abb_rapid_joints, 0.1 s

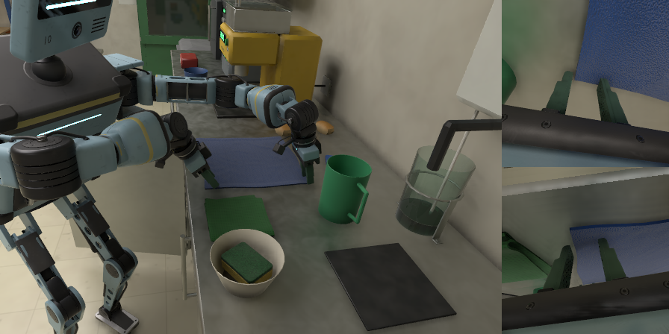R joints 127 -7 -96 92 -109 60 -127, 455 214 26, 33 44 -84, -80 60 0, 35. L joints 119 44 -83 65 -106 88 -116, 668 416 21, 19 16 -97, -69 72 -1, 35. Torso joints 366. Camera 944 -434 568, -42 74 -52, 85 53 8
T_ROB_R: MoveAbsJ [127.2,-6.7,-96.3,91.6,-109.1,60.3,-126.9], vmax, fine, tool0;
T_ROB_R: g_MoveTo 35.2;
T_ROB_L: MoveAbsJ [119.0,43.9,-83.2,64.6,-105.9,88.2,-116.0], vmax, fine, tool0;
T_ROB_L: g_MoveTo 34.6;
Set_torso [366.4];

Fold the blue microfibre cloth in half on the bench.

T_ROB_R: MoveAbsJ [127.0,-6.9,-96.7,91.5,-109.0,60.5,-127.0], vmax, fine, tool0;
T_ROB_L: MoveAbsJ [118.5,43.8,-83.3,64.7,-106.0,87.7,-115.7], vmax, fine, tool0;
